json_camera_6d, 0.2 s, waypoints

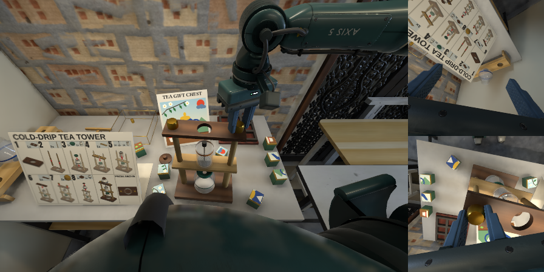R 87 -27 396, 0 67 74, -92 29 -26, 29. L -476 39 286, -30 32 90, -77 48 -43, 107. Base. Head -15 48. Camera 654, 0 -67 -74
{"right": {"position": [0.087, -0.027, 0.396], "rotation": [0.393, 0.683, -0.616, -0.920, 0.292, -0.263], "gripper": 0.029}, "left": {"position": [-0.476, 0.039, 0.286], "rotation": [0.569, 0.816, -0.100, -0.766, 0.482, -0.425], "gripper": 0.107}, "base": [0.000, 0.000, 0.000], "head": [-0.261, 0.839]}

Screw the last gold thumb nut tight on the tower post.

{"right": {"position": [0.087, -0.026, 0.397], "rotation": [-0.067, 0.741, -0.668, -0.998, -0.050, 0.045], "gripper": 0.018}, "left": {"position": [-0.476, 0.039, 0.286], "rotation": [0.567, 0.818, -0.101, -0.768, 0.480, -0.424], "gripper": 0.107}, "base": [0.000, 0.000, 0.000], "head": [-0.264, 0.838]}
